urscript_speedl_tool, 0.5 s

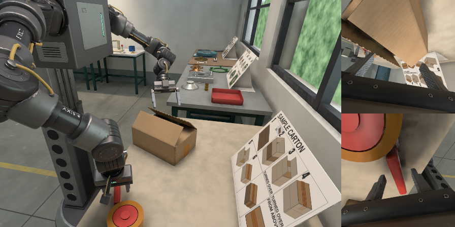R -177 548 488, -7 95 30, -97 0 -23, 61. L -11 390 869, 15 71 -69, 98 0 21, 110. Base. Camera 589, 1 45 89, 100 -2 0

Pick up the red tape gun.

speedl(in_tool([0.011, 0.001, 0.039, 0.00, 0.00, 0.00]), a=5) # right
rq_move(114) # right
speedl(in_tool([0.000, 0.000, 0.000, 0.00, 0.00, 0.00]), a=5) # left
rq_move(0) # left
set_base([0.000, 0.000, 0.000])
